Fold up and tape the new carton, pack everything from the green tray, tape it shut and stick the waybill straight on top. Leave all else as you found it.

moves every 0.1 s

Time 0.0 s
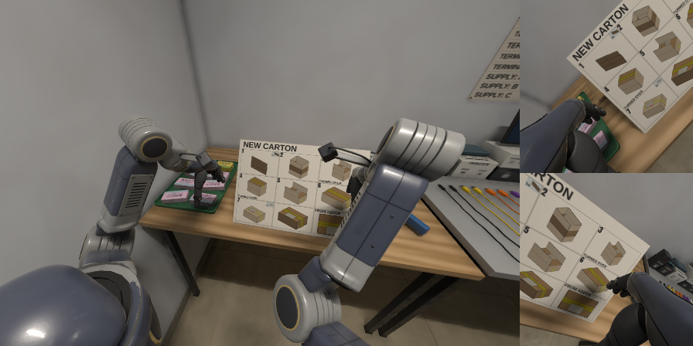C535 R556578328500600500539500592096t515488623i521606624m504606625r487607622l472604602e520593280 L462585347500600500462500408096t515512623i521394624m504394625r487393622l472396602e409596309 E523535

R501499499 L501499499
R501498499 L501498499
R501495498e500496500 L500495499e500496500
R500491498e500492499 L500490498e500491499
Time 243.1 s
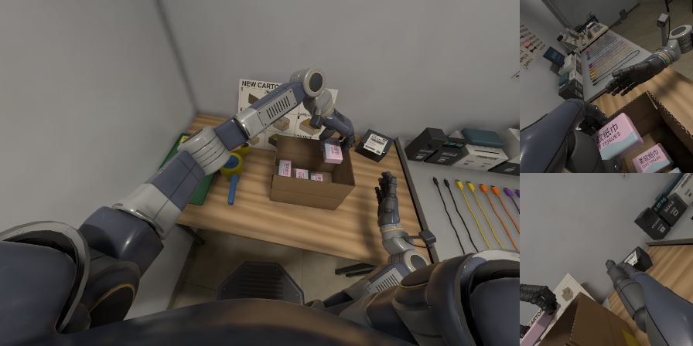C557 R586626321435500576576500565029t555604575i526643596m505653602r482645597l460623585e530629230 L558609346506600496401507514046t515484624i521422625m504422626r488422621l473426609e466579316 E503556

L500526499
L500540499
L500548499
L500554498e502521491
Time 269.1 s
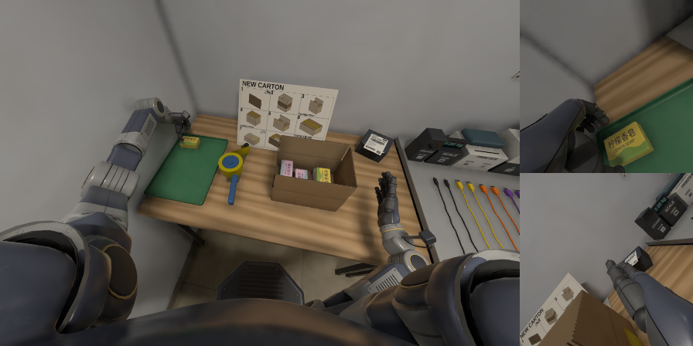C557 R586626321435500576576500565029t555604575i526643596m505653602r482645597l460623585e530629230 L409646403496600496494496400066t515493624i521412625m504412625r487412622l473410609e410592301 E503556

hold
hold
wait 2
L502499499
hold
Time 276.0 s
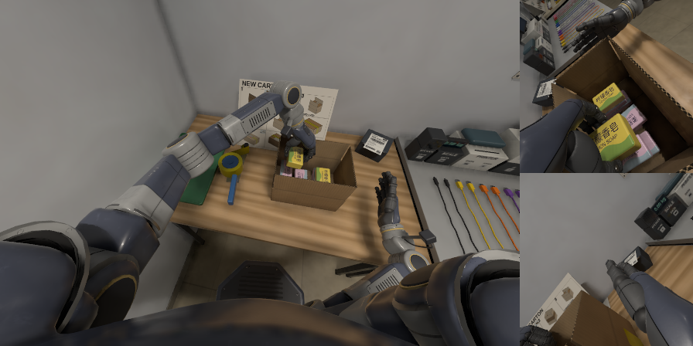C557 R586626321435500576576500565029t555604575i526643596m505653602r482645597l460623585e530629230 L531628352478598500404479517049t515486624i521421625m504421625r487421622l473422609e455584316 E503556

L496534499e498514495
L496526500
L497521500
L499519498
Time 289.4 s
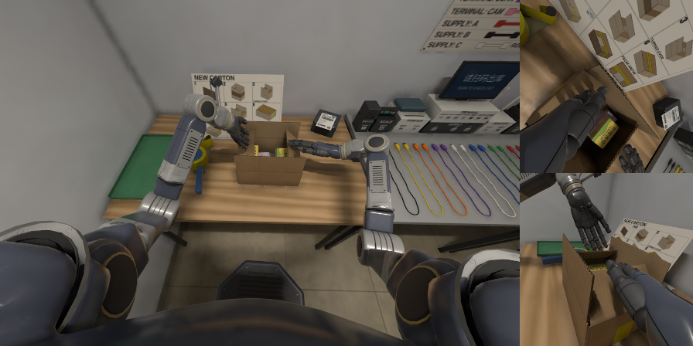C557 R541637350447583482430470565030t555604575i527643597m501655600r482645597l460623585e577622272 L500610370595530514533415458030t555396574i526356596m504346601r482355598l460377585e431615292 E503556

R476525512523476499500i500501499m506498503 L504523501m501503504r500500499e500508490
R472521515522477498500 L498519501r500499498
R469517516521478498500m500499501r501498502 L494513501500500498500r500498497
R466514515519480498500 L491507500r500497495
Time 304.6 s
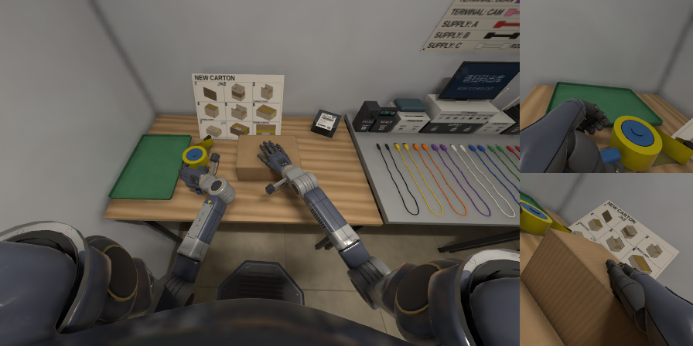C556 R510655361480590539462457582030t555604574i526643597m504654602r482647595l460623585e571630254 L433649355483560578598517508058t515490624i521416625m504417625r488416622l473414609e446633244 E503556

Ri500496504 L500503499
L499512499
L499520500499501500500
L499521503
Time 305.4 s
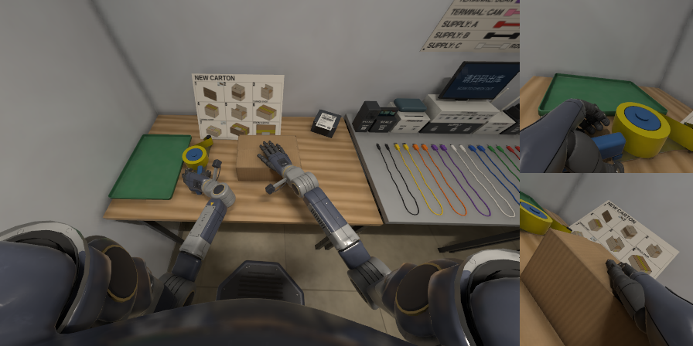C556 R510655361480590539462457582030t555604574i527643597m504654602r482647595l460623585e571630254 L432659357484561577598518507058t515490624i521416625m504417625r488416622l473414609e445633244 E503556

Rm501494505 L501502501501500499500
Rt499499502m501495505
Rm501495504
L500500500t500495500i500505500m500505500r500505500l500505500
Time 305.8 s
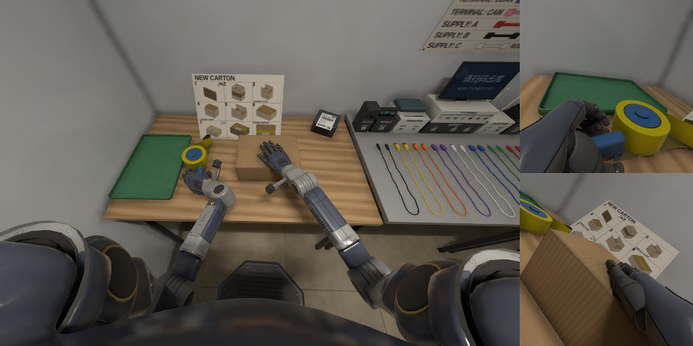C556 R510655361480590539462457582029t555604574i527643597m505653602r482647595l460623585e571630254 L432660357484561577598517507058t515490624i521417625m504417625r488416622l473414609e445633245 E503556

Ri500497503
Rm500495506 Li500505500m500505500r500505500l500504500
Rm500495505 Lt500496500i500505500m500505500r500505500l500504500
Rt498500502m500495506 Lt500496500i500505500m500505500r500505500l500504500
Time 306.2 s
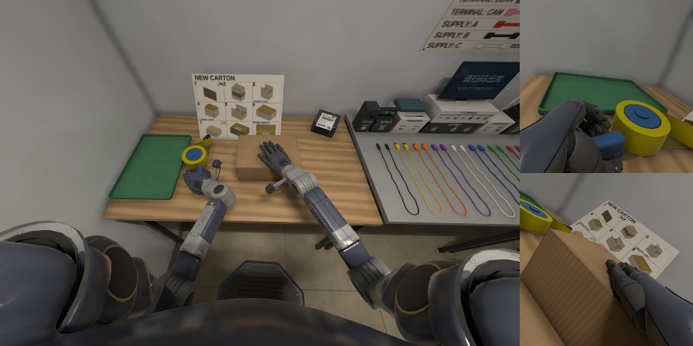C556 R510655361480590539462457582029t555604574i527643597m504653601r482647595l460623585e571630254 L432660357484561577598517507046t515484624i521423625m504424625r488423622l472421609e445633245 E503556

Ri500497504 Lt500496500i500505500m500505500r500505500l500504500
Rt497500502 Lt500496500i500505500m500505500r500505500l500504500
Lt500496500i500505500m500505500r500505500l500504500
Rt498499502 Lt500496500i500505500m500505500r500505500l500505500
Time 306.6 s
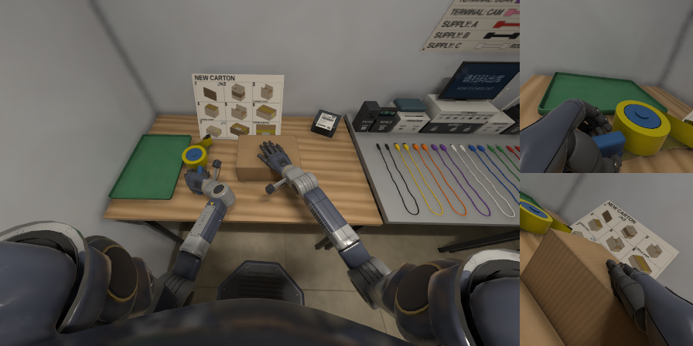C556 R510655361480590539462457581029t555604574i527644597m504653602r482647595l460623585e571630254 L432660357484561577598517507035t515479624i521430625m504430625r488429622l472426609e445633245 E503556

Ri500497503 Lt500496500i500505500m500505500r500505500l500505500
Rt498499502 Lt500496500i500505500m500505500r500505500l500505500
Rt496500502m501495506 Lt500495500i500505500m500505500r500505500l500505500
Lt500495500i500506500m500505500r500506500l501505500
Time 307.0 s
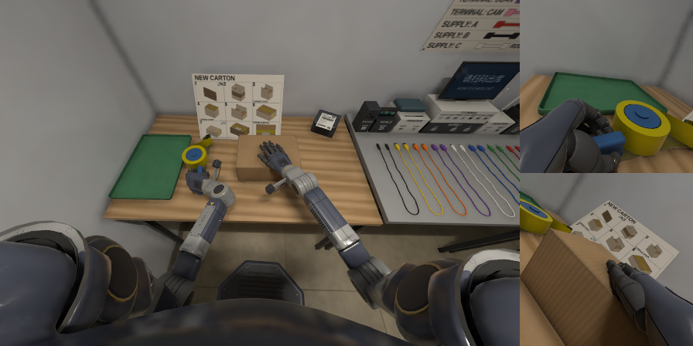C556 R510655361480590539462457581029t554604574i526643597m504653602r482647595l460623585e571630254 L432660357484561577598517507024t515475625i521436626m504436625r488435622l472432609e445633245 E503556

Lt500495500i500506500m500505500r500506500l501506500
Rt495500502 Lt499500500i500506500m500505500r500506500l500506500
Rt495501502 Li500501500m500505500r500506500l500505500
Li500500499m500505499r500506500l500505500
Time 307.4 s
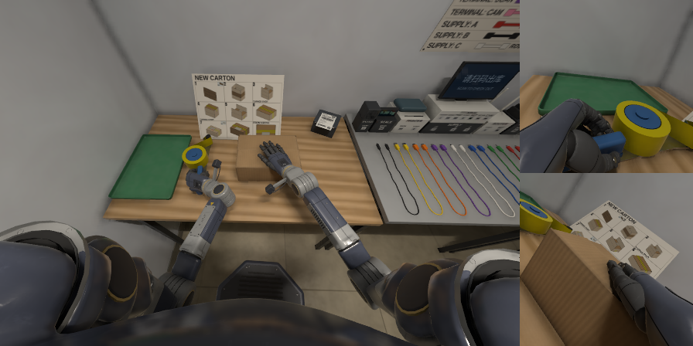C556 R510655361481590539462456581029t553605575i526643597m504653602r482647595l460623585e571630254 L432660357484561577598517507020t515475625i521439626m504441626r488443622l472439609e445633245 E503556

Rt495501502i501497503 Lt500493498i500505498m500501499r500505500l500506500
Rt498499502 Lt502477493i500514495m500505497
Lt504463485i499521492m500509495r501505498
Rt499499501m501495505 Lt505457480i499524490m500511494r501507497l498501500
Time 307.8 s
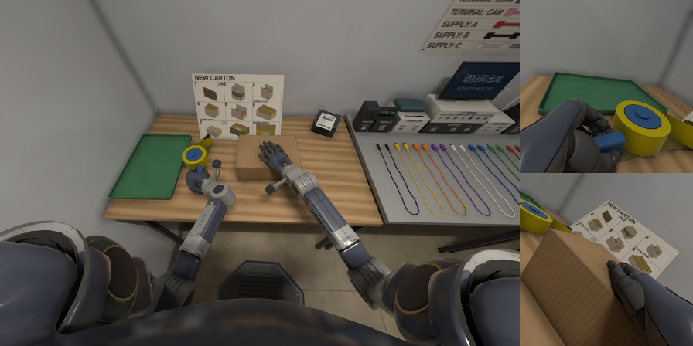C556 R510655361480590539462456581029t553604575i527643597m504653602r482647595l460623585e571630254 L432660357484561577598517507016t515472624i521440625m504442625r488445622l473444609e445633245 E503556

Rt498500502 Li499515494m501513492r501510494l503508496
Li501516493m501515491r502515492l504511495
hold
hold
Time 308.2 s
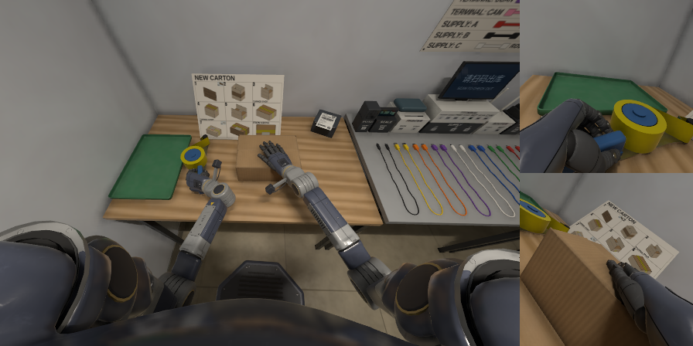C556 R510655361480590539462456581028t554605575i527643597m504653602r482647595l460623585e571630254 L432660357484561577598517507015t518472624i521440625m502444623r488448621l476452606e445633245 E503556

Rt497499501 Lt502459481m502513494r501511495
Ri500498503 Ll502503499
Rt498499501 Lm503512494l502502499
Rt500499502
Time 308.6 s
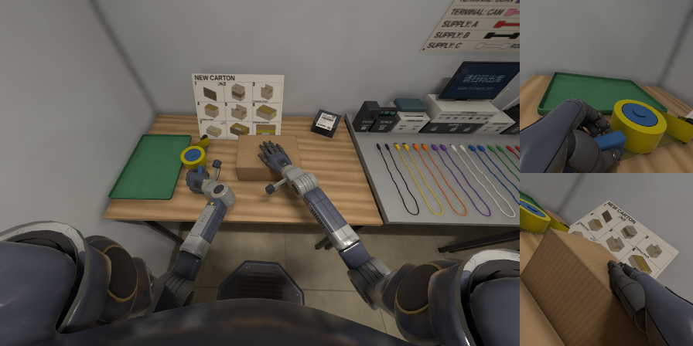C556 R510655361480590539462456581029t552604574i527644597m505653602r482647595l460623585e571630254 L432660357484561577598517507015t518473624i521440625m504444624r487449621l476452606e445633244 E503556

Rt503499501i500498502
Rt502499501i500499502
Rt499499501
Rt498500502i500498502
Rt499499502i500497503
hold
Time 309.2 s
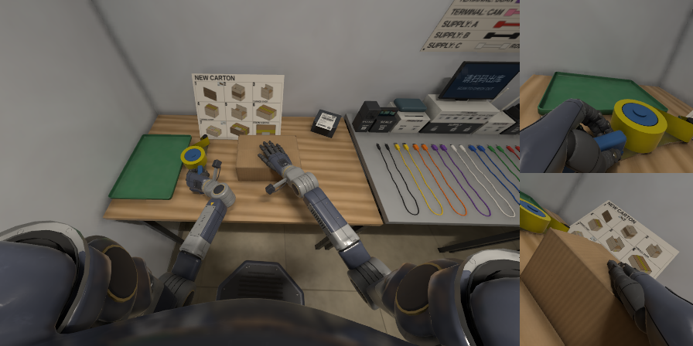C556 R510655360480590539462456581029t552605574i527644597m505653602r482647595l460623585e571630254 L432660357484561577598517507015t518473624i522440625m505444624r487449621l477451606e445633244 E503556

hold
Rt499500501m500495506 L501499500
Rt500499501
hold
Rt499500502
Rt500499502m500496505
Rt499500502
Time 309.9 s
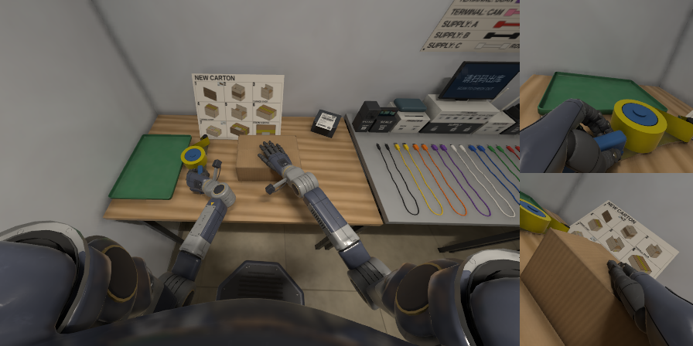C556 R510655360480590539462456581029t553605574i527644597m504654602r482647595l460623585e571630254 L432660357484561577598517507015t518473624i522440625m505444624r487449621l477451606e445633245 E503556

Rm500497504 L500496500
Rt499499501m500495505 L500492500
Rt498499501i500497503m500496504 L500483500
Rt499499501m500495505 L500472500l502504498
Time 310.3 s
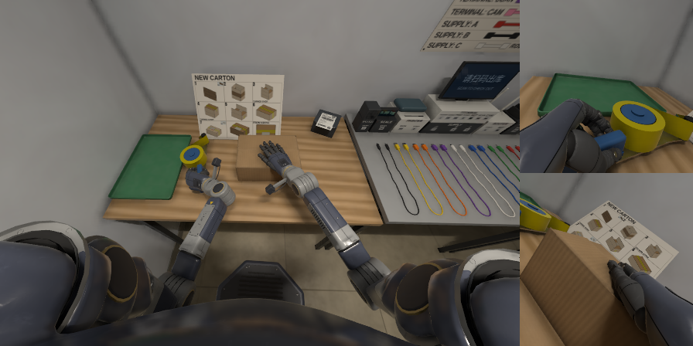C556 R510655360480590539462456581028t552605574i527643597m504653603r482647595l460623585e571630254 L432657357485562577598516507015t520472624i521439625m505444624r487451620l477453606e445633245 E503556

Rt498500502m500496503 L500463499i499518493r502507496l502505497
Rt499500501i500498502 L500460499t497460482r501506497
Rt497500501m500497502 L500473499t496461482m500511494l502504497
Rt499499501m500497502 L500490500r500504498l502504497
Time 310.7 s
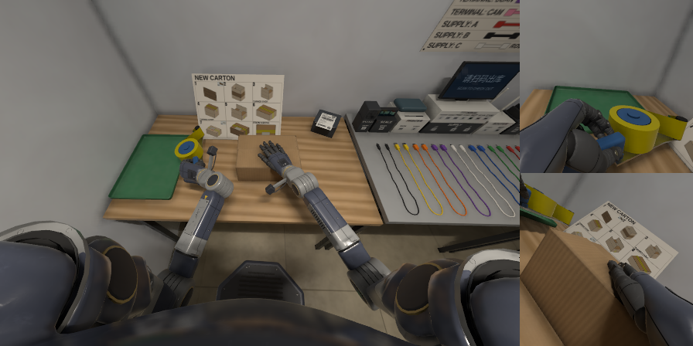C556 R510655361480590540462456581027t552605575i527643598m504653603r482647595l460623585e571630254 L432642357485561577598516507015t522471624i522438626m505445623r488453619l479457603e444633246 E503556

Rt500499501m500497502 L500498500
Rt500500501m501497501
Rt500500501m501498500 L501498499
Rt499500501m500499499 L507491503501505502500
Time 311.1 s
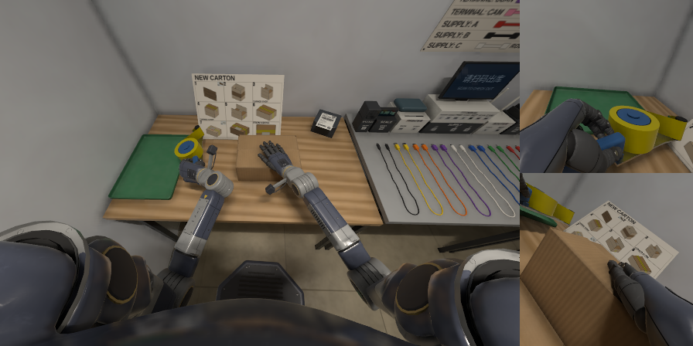C556 R510655360480590539462456581028t552605574i527643597m504653601r482647595l460623585e571630253 L432642357484561577598516507015t522471624i522438625m505445623r487453619l479457603e444633247 E503556

Ri500498502m500497501 L516483507501511504500
Rm500500498 L524475511501517506500
Rt498499502i500498503m500501498 L530470513500521507500
Ri500497504m500502498 L533469513500523509500r501506497e494500505
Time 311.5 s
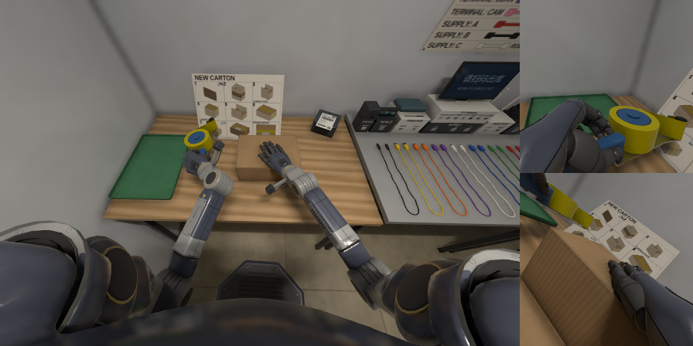C556 R510655360480590538461457582028t552605574i527644596m504654599r482647595l460623585e571630254 L442633362499562579596523483015t522472624i522438626m505445623r487453619l479457603e444633247 E503556

Rt497499502i500497504m500500502 L534470512500524510500r502507496
Rm500500502 L534472510500523511500
Rt497500503m500499503 L536473510501523512500
Rt499499502m500499503 L536476510501523514500
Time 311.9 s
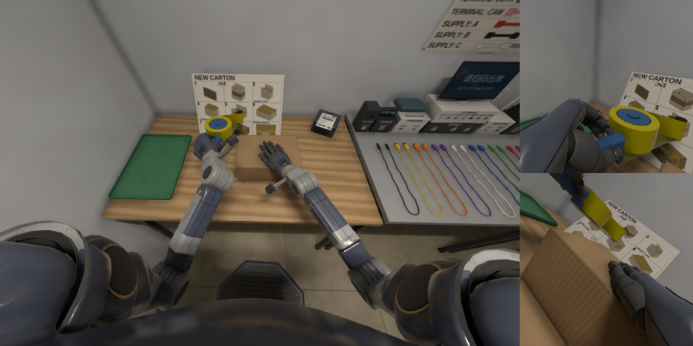C556 R510655360480590538461457582029t551605574i527644596m504655600r482647595l460623585e572630254 L458621367516565575579538451015t522472624i522438625m505445623r488453619l479457603e440633252 E503556

Rt498500502m500499502 L537477510501522514500
Rt499499502i500496504m500498503 L538478508502522514500
Rt500499502m500496504 L538479507502522515500
Rm500495505 L537481506503521516500e482489531
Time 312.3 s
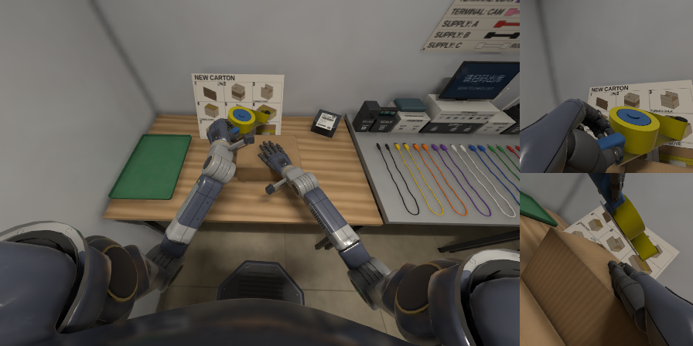C556 R510655360480590539461457581029t551605575i526643597m504654602r482647595l460623585e571630254 L475612371525569568547552429015t522472624i522438625m505445623r488453619l479457603e434630263 E503556

Rt500499501m500498501 L537482505503521516500e481486533
Rm500495505 L536484504504521516500e484484532
Rm500499500 L538485503505521517500e486481533
Rm500499499 L538487501505520517500e487478534
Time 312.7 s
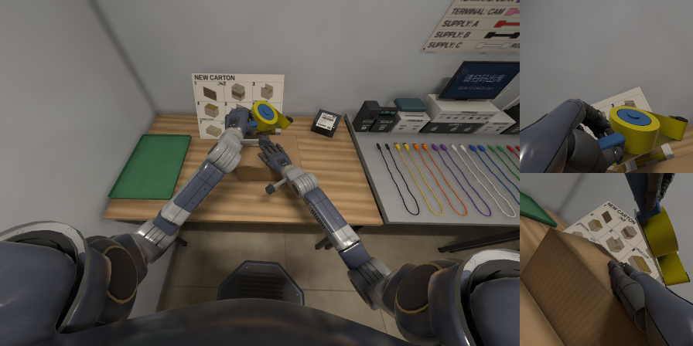C556 R510655360480590539461456581028t551605574i526643597m504653603r482647595l460623585e571630253 L492605373527574562508563422015t522472624i522438625m505445623r488453619l479457603e426623278 E503556

Rm500500499 L537486500505520517500
Rm500499499 L536487501506519517500
Rm500499498 L537488502507519517500
L536488501507520517500
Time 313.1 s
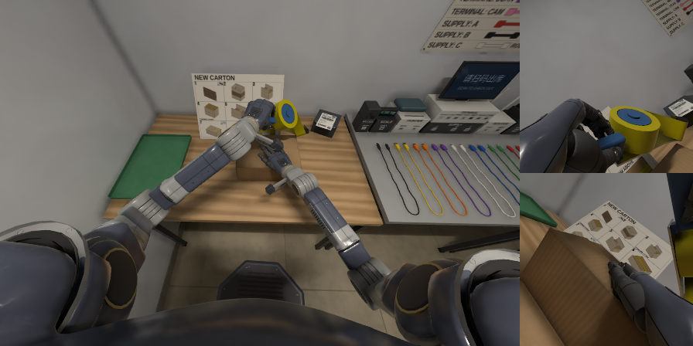C556 R510655360480590539462456581028t551605574i527643597m505654602r482647595l460623585e571630253 L509601374524576560467564431015t522472624i522438625m505446623r488453619l479457603e423610294 E503556

Ri501497503m500498500 L536486500507520517500e497458536
Rm500499498 L536487500507519517500e502454535
Ri500497504m500500498 L536488500507519517500e507454531
Ri500496505m500499500 L535489500508519517500e511451528
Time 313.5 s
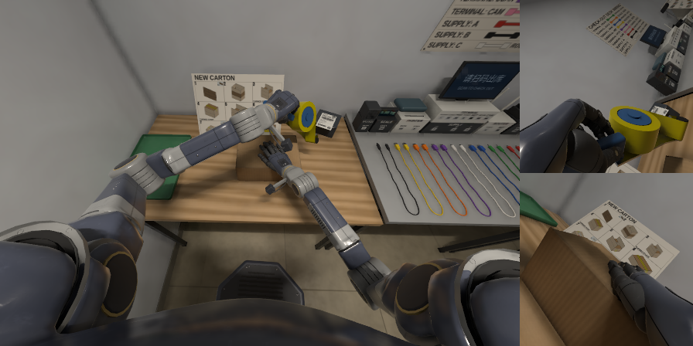C557 R510655360480590538462457582028t551605574i527644596m505653599r482647595l460623585e571630253 L525596375520577560432555452015t522472624i522439625m505446623r488453619l479457603e423590309 E503556

Ri500496505m500500502 L535489499508519517500
Rm500500503 L535489499507519517500
Rm500501501 L534489498507519518500
Rm500499503 L533490498507519518500
